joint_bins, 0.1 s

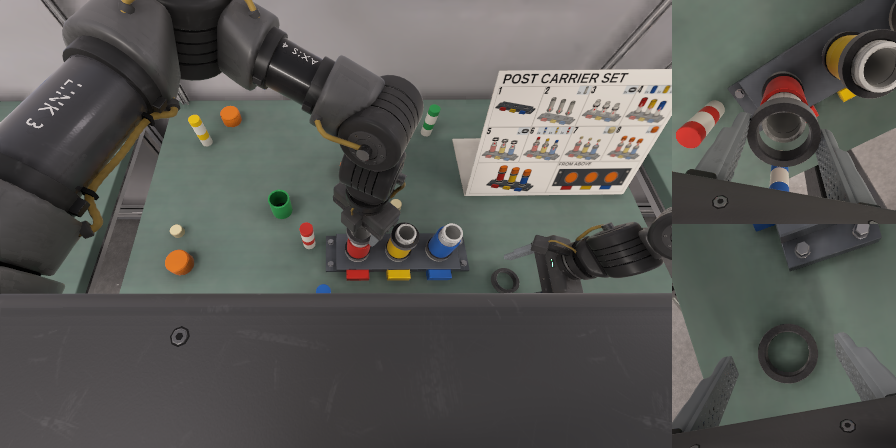R joints 18 78 -58 118 -48 -11 -151, 284 -396 47, 3 34 -94, 100 -8 0, 85. L joints 91 -12 -110 106 -70 -4 -18, 353 -51 157, 0 0 -100, -70 -71 0, 57. Torso joints 921. Base. Camera 110 0 714, 41 0 -91, 0 -100 0

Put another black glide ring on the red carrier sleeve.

127 125 127 124 129 128 126 198 127 128 127 127 129 127 127 110 128 128 128 128
